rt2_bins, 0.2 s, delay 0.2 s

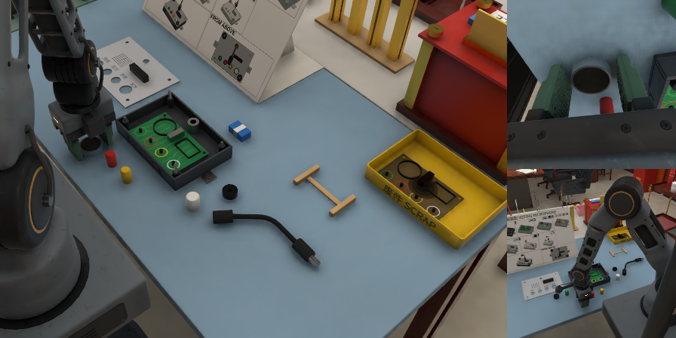R 277 248 17, 0 0 -100, 100 1 0, 51. Base. Camera 10 -482 787, 45 48 -75, 76 -65 4

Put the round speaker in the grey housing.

0 128 128 128 128 128 128 225 128 128 128
